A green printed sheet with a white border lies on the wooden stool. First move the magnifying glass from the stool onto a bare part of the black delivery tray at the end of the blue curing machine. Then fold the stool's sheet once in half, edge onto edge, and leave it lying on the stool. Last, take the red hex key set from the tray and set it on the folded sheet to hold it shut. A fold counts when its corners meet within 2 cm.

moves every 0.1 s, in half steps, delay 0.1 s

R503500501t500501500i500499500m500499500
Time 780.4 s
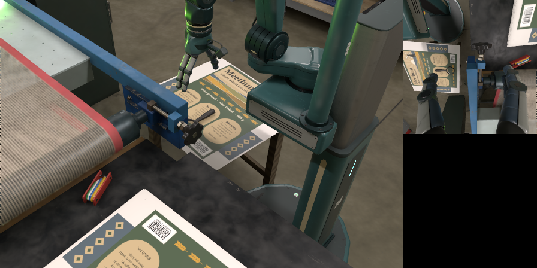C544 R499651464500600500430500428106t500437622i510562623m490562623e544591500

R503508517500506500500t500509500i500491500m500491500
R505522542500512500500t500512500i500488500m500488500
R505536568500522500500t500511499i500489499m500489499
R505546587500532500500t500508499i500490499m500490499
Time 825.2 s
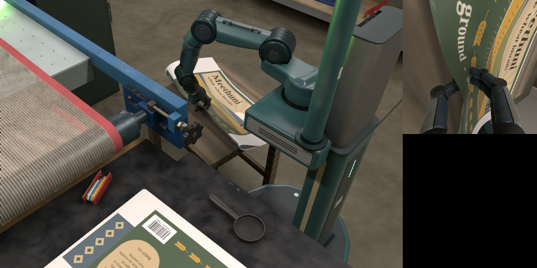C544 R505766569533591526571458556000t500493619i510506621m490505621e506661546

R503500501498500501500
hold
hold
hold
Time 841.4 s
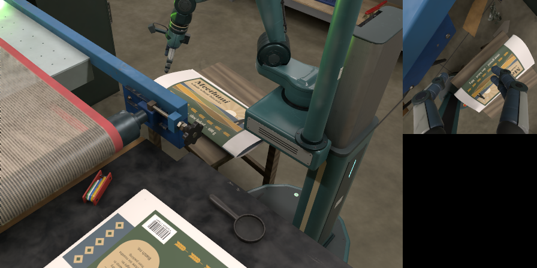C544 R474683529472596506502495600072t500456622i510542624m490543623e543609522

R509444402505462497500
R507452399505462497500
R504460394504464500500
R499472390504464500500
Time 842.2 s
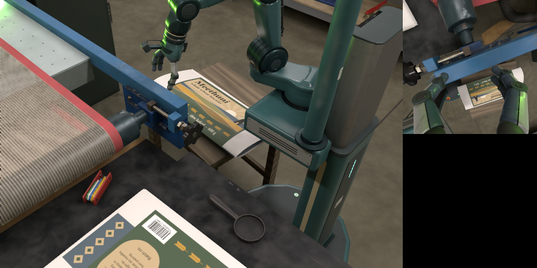C544 R473668484472596500450486586072t500456622i510542624m490543623e542608509

R486508391504466502500
R482514393504468502500
R481520394504468502500
R477526396502468503500
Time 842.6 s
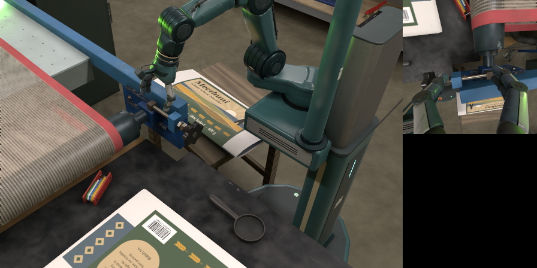C544 R469671461472596496431483571072t500456622i510542624m490543623e534610497

R474530398502470503500
R472536402502472503500
R470542403503474505500
R468548407501474506500
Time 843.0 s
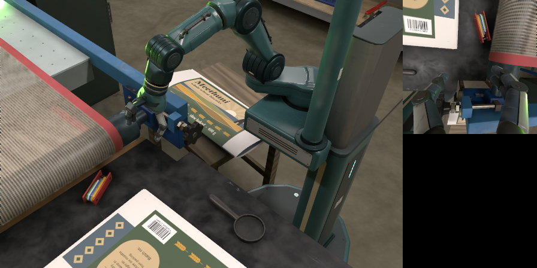C544 R462678439472596493418480553072t500456622i510542624m490543623e524616482

R465550411500476504500
R463556419500478504500
R461564430500480504500
R463564457499488503500
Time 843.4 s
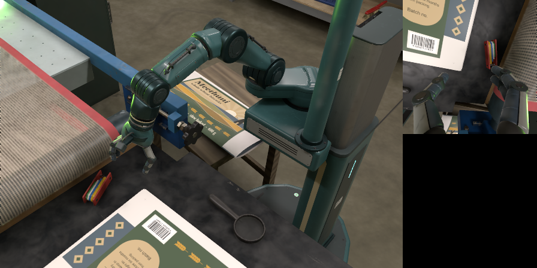C544 R454690420471595489410477538072t500456622i510542624m490543623e515626466

R469556481
R482532497
R495510503
hold
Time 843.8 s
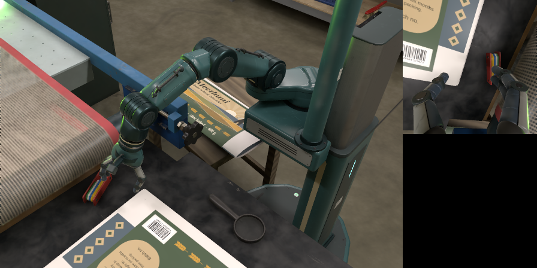C544 R449700415471595488409477535072t500456622i510542624m490543623e509636460

hold
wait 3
R502498503500498500500
hold
hold
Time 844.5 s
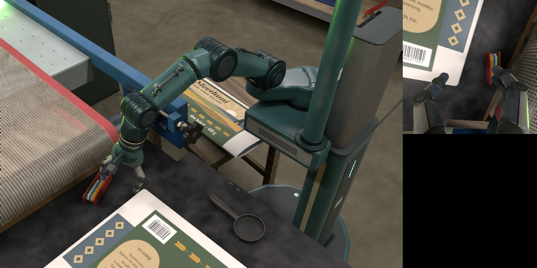C544 R449700416471595488409477535072t500456622i510542624m490543623e509636460

hold
Rt500517500i500509500m500508501
Rt500523501i500506501m500505501
Rt500521501i500506501m500505501
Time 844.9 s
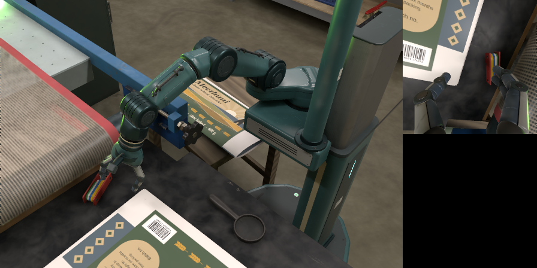C544 R449700416471595488409477534068t500464623i510546624m490547624e509636460

Rt500519500i500505501m500505501
Rt500516499i500506500m500505500
Ri500507500m500506500
Ri500507499m500507499
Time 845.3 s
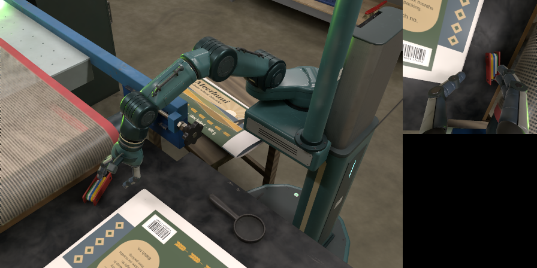C544 R449700416471595488409477534051t500487623i510554625m490553624e509636460

Ri500507499
Ri500505499m500506499
Rm500505499
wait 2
R490516506
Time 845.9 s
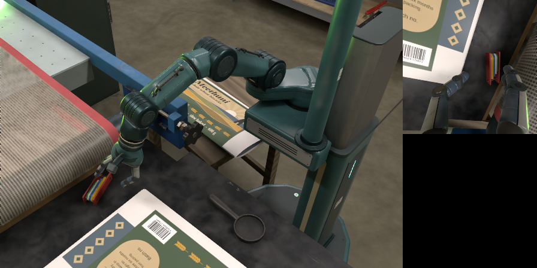C544 R449700416471595488409477534057t500491622i510562623m490563623e509636460

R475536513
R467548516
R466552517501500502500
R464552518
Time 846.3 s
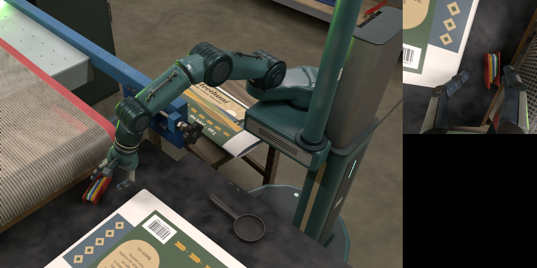C544 R444706418471595488409477534057t500491622i510562623m490563623e505640460

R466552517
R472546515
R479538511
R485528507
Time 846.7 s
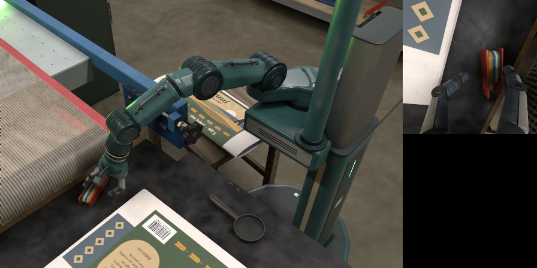C544 R436718421471595489409476534057t500491622i510562623m490563623e500650459

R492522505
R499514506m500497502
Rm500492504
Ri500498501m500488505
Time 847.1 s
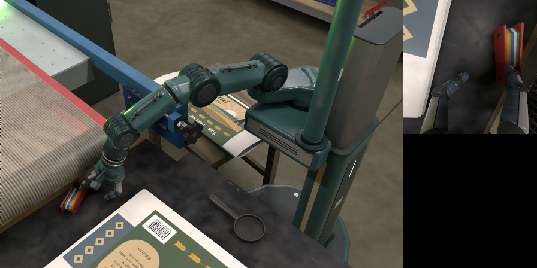C544 R434721421469595489409475534060t500491622i510564623m490568621e498654458

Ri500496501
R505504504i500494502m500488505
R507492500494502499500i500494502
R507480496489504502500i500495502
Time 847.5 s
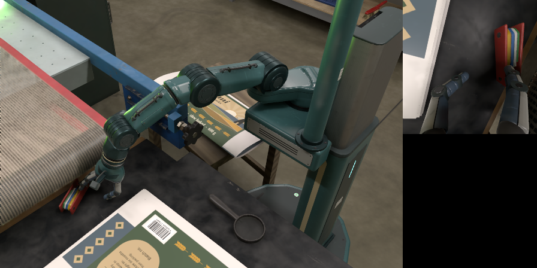C544 R433721421469594489410474534059t500491622i510563623m490567621e499654458

R500482486483506506500i500498501
R490488476478508509500i500502500
R485498476479506511500i500504499
R484504482483504511500
